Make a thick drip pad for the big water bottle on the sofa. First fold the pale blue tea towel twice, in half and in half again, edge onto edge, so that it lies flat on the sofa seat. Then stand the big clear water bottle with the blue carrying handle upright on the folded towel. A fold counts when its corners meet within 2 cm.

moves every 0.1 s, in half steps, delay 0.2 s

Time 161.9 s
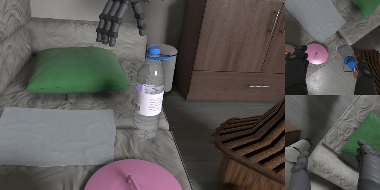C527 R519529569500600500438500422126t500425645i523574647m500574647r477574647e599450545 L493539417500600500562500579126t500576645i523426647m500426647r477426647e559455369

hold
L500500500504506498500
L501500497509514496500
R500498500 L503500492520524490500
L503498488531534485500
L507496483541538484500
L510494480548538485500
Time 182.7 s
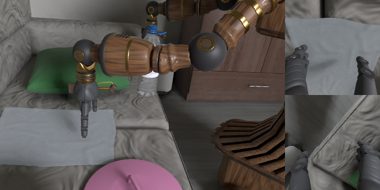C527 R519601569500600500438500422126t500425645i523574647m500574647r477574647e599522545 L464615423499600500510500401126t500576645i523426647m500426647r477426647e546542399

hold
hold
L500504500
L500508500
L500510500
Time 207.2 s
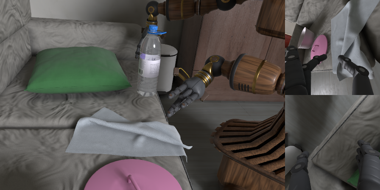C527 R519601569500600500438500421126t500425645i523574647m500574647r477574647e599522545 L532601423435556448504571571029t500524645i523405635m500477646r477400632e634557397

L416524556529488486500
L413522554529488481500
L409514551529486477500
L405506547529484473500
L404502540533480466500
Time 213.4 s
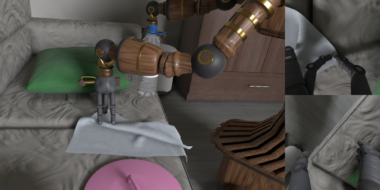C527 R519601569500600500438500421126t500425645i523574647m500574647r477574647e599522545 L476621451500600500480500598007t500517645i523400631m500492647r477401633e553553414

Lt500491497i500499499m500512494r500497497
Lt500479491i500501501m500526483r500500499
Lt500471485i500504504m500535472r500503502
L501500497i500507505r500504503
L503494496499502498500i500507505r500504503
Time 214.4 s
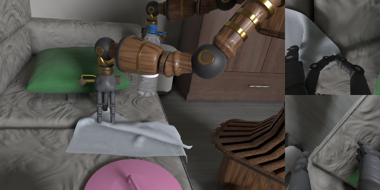C527 R519601569500600500438500421126t500425645i523574647m500574647r477574647e599522545 L476618450500600500485500599000t500513644i523411639m500502644r477410640e553552412

L494462447500528500500i500506503
L490468443502528499500i500505503m500531475
L488478439501528497500i500503502
L486486435499528498500
L485492434500528500500t500480490i500505502m500524483r500499499
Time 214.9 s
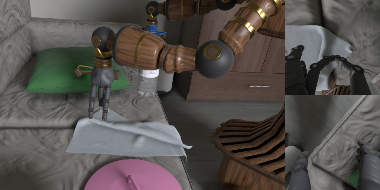C527 R519601569500600500438500421126t500425645i523574647m500574647r477574647e599522545 L475607437500600500509500600000t500513644i523420644m500502644r477415643e551545398

L484496435501528502500t500487493i500507503m500516489r500501501
L484504435500528500500t500494497i500507503m500506496r500502501
L483510437500528500500t500501499i500505502m500497500r500499499
L482518440500528500500i500496498r500493496
L484526443500528500500i500489495m500498500
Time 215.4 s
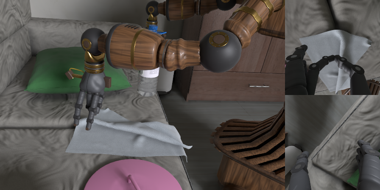C527 R519601569500600500438500421126t500425645i523574647m500574647r477574647e599522545 L471606419501600500536500593000t500513644i523427648m500501644r477418645e549537387

L482532449500526500500i500486493r500493495
L482538458498524501500t500501501i500473483m500495502r500484488
L486538471498520501500m500496502
L489534481500516500500t500500501
L493524490501510502500t500498501m500500501
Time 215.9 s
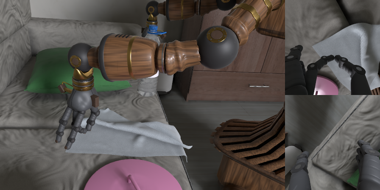C527 R519601569500600500438500421126t500425645i523574647m500574647r477574647e599522545 L466614405501600500558500581000t500514644i523412640m500497645r477410639e547535389

L497512495499506503500
L499504498498502501500t500497500m500499500
Lt500496500m500499500
Lt500496500
Lt500495500m500501500
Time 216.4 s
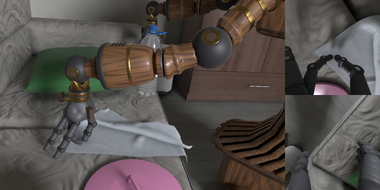C527 R519601569500600500438500421126t500425645i523574647m500574647r477574647e599522545 L464620402501600500565500576001t500513645i523398629m500494647r477399631e546537393

Lt500504500m500493500
L502490504500498500500t500513500m500485500
L502480508500496500500t500514500m500485500
L504466518500490500500
L509458531500484500500
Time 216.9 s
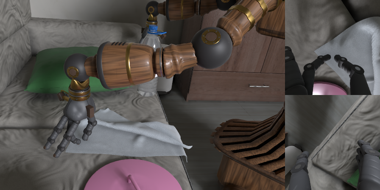C527 R519601569500600500438500421126t500425645i523574647m500574647r477574647e599522545 L464618403501600499564500577014t500516645i523398629m500485647r477399631e546537392

L513458549500474500500
L517464567500466500500
L520476582502458499500
L519486589502454499500
L521492592500454500500
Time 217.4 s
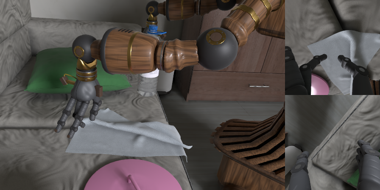C527 R519601569500600500438500421126t500425645i523574647m500574647r477574647e599522545 L467608416500600499545501589028t500524645i523398629m500478647r477399631e548536389

L521498592500454500500r500498498
L521504588500454500500
L521508583500456500500
L516512574500462500500r500497497
L514516560500470500500
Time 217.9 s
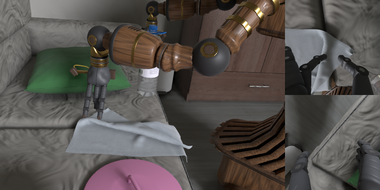C527 R519601569500600500438500421126t500425645i523574647m500574647r477574647e599522545 L473608440500600499502500600028t500524645i523397629m500478647r477399631e549545401

L509514542501478502500
L506508526501486502500
L503502512
hold
L500500500
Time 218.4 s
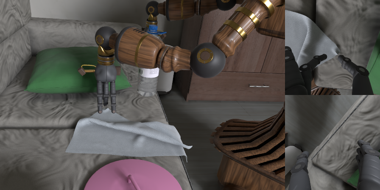C527 R519601569500600500438500421126t500425645i523574647m500574647r477574647e599522545 L476611453499600500480500598028t500524645i523397629m500478647r477399631e551551412

hold
L500500500
L500506500
L502512499
L502522499501500497500
L501528497
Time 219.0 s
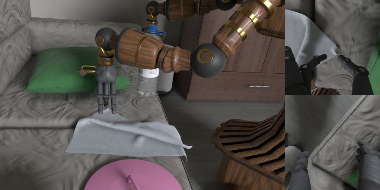C527 R519601569500600500438500421126t500425645i523574647m500574647r477574647e599522545 L476612453499600500480500598028t500524645i523397629m500478647r477399631e552552413

L501528497
L502524499
L502518499
L500514500
L500510500
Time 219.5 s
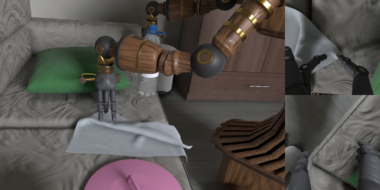C527 R519601569500600500438500421126t500425645i523574647m500574647r477574647e599522545 L476619453501600500480500598028t500524645i523397629m500478647r477399631e552553415

L500506500
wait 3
L500502500
L500504500t500501500
hold
hold
L500504500
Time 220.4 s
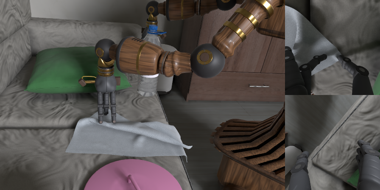C527 R519601569500600500438500421126t500425645i523574647m500574647r477574647e599522545 L476621453501600500480500598029t500524645i523397629m500477647r477399631e553553416

L500506500
hold
L500504500
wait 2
Lt500496500m500505500r500498498
L501504497
L502504495t500496500
L503504492t500495500m500505500
L503506492m500505500
L503504492t500495500m500505500
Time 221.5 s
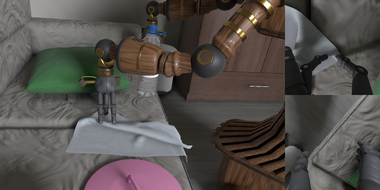C527 R519601569500600500438500421126t500425645i523574647m500574647r477574647e599522545 L476621452500600500480500598023t500521645i523397629m500481647r477400632e553553415

L503506492t500495500m500505500
L503506492t500495500m500505500
L502506490t500495500m500505500
L502506490t500495500m500505500
L505506491t500494500m500505500
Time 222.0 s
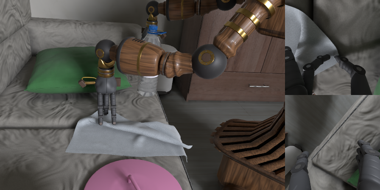C527 R519601569500600500438500421126t500425645i523574647m500574647r477574647e599522545 L476621451500600501480499598012t500517645i523397629m500487647r477400632e553553414

Lt500499500m500505500
Lm500505500
Lm500505500
Lm500506500
Lm500506500
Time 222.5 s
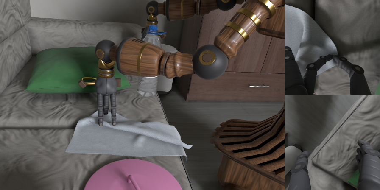C527 R519601569500600500438500421126t500425645i523574647m500574647r477574647e599522545 L477621450500600501480499598003t500515645i523397629m500494647r477400632e553553412

Lt500491497i500501500m500511495r500498498
L502508499t500480491i500503503m500525484r500501501
Lt500471485i500506505m500535473r500504503
Lt500471484i500506505m500536471r500506505
L503506496i500506505r500507505
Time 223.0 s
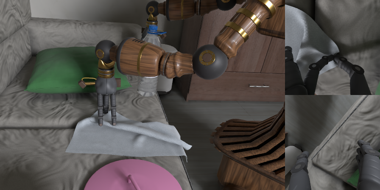C527 R519601569500600500438500421126t500425645i523574647m500574647r477574647e599522545 L477621450500600501480499598000t500514645i523399631m500499646r477401633e553553412

L503502496i500506505m500532474r500507505
L503498496i500507505
L503490496r500506504
L501482497
L499478498i500503502m500534473
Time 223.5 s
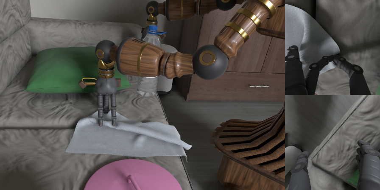C527 R519601569500600500438500421126t500425645i523574647m500574647r477574647e599522545 L477621449501600500480500598000t500511644i523409639m500501645r477410639e553553412

L501480497i500504502
L501484497i500503502
L499490498i500502501
L500494500i500503501
Li500502501
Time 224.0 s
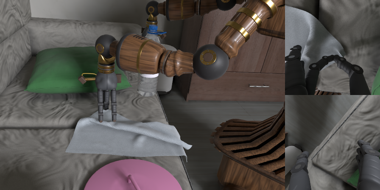C527 R519601569500600500438500421126t500425645i523574647m500574647r477574647e599522545 L477616448500600500480500598000t500511644i523414642m500500645r477414642e553552410

Lt500477487i500504502m500530477r500502501
Lt500483491i500507503m500522484r500505503
Lt500487493m500517488r500506503
L500494500500498500500t500494495i500497499m500508493r500498499
L501488502500494500500t500507499i500484491m500490500r500490494
L502484508500478500500t500516501i500483490m500477503r500482488
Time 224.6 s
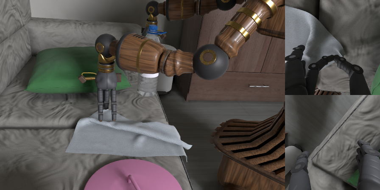C527 R519601569500600500438500421126t500425645i523574647m500574647r477574647e599522545 L477616449501600500480500598000t500511644i523422645m500499645r477418644e553551409

L503484516500460500500t500516502i500482487m500476504r500487490
L502488523500442500500t500511501m500484502
L502494526500434500500m500494500r500496496
L502496521500446500500t500501501r500496497
L503498514498464501500m500501500
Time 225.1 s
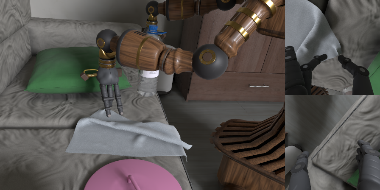C527 R519601569500600500438500421126t500425645i523574647m500574647r477574647e599522545 L477612452500600500453500588031t500525644i523400632m500476647r477405635e553552411

L502498508498482501500t500499500i500499499r500495496
Lr500496496
L500500500t500499500r500496496
Lt500499500m500501500r500496496
Lr500498498
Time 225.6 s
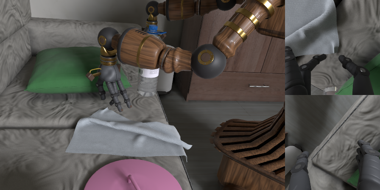C527 R519601569500600500438500421126t500425645i523574647m500574647r477574647e599522545 L478612455500600500429500570032t500526645i523398630m500476647r477401632e553553414

L498506501499500498500t500499500
L496514502498500496500
L495522504495500494500
L495528504493500495500r500497498
L497528504496500495500
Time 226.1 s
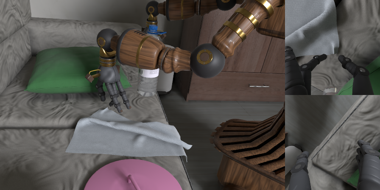C527 R519601569500600500438500421126t500425645i523574647m500574647r477574647e599522545 L477614455501600499429502570030t500525645i523399630m500477647r477403634e552553416

L500524500r500496497
L500516500r500496496
L500510500498500501500
Lr500497497
hold
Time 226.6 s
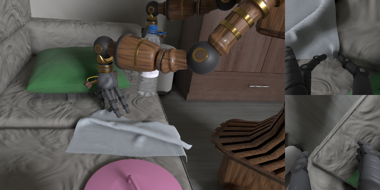C527 R519601569500600500438500421126t500425645i523574647m500574647r477574647e599522545 L477621456505600496429507570030t500524645i523399630m500477647r477400631e551553422

hold
hold
L500502500r500496496
L500504500
hold
Lt500501501
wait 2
L503504496503500501500t500496501m500505500r500497498
L504506494506500504500t500496500
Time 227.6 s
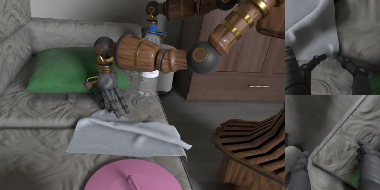C527 R519601569500600500438500421126t500425645i523574647m500574647r477574647e599522545 L476621456504600495429507570028t500523645i523399630m500477647r477400631e551553422

L507506492504500505500t500495500m500506500
L508504494t500494500m500506500
L508504494500500500500
L505504493t500493498i500500499m500510496r500501501
L505504493t500485494i500503502m500522490r500506505
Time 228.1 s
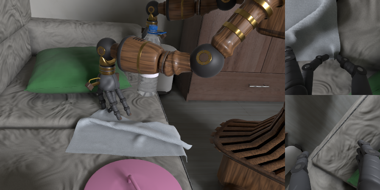C527 R519601569500600500438500421126t500425645i523574647m500574647r477574647e599522545 L477621455501600499429502570017t500519645i523399630m500484647r477398629e553554418

Lt500484493i500506505m500523489
Lt500503502i500496496m500492504r500498498
Li500495496m500489505
Lt500505503m500488505
Lm500493502
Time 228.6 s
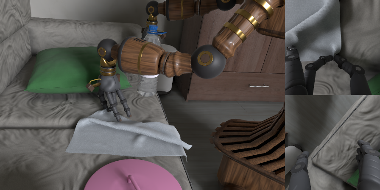C527 R519601569500600500438500421126t500425645i523574647m500574647r477574647e599522545 L478622454501600499429502570002t500513643i523404635m500493644r477400632e554554417

Lt500505502i500496496
L500502500m500496501
Li500497497
Lt500505502m500497501
Lt500503502i500497497m500498501
Lt500496500m500505500
L502504499t500495500
L504504498t500494500m500506500
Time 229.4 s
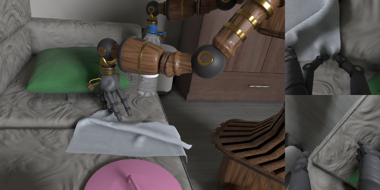C527 R519601569500600500438500421126t500425645i523574647m500574647r477574647e599522545 L478621454501600499429502570012t500515645i523401632m500485647r477397629e553554417

Lt500494500m500506500
L504504498t500494500m500506500
L502504499t500494499m500507499
Lt500494499m500502499
Lt500492497m500511495r500501501
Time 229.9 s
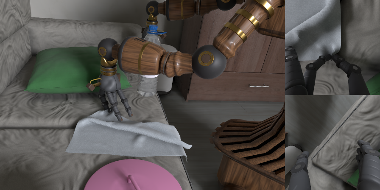C527 R519601569500600500438500421126t500425645i523574647m500574647r477574647e599522545 L479621454501600498429502570000t500509646i523402633m500491648r477397629e554554416

Lt500483491i500499499m500527486r500504504
L502502499t500474484i500502502m500539474r500506505
L502496499t500472482i500505504m500542470r500506505
L502484499i500505504r500506505
L500474500i500505504r500506505
L500472500i500504503r500507505
L500480500i500503502
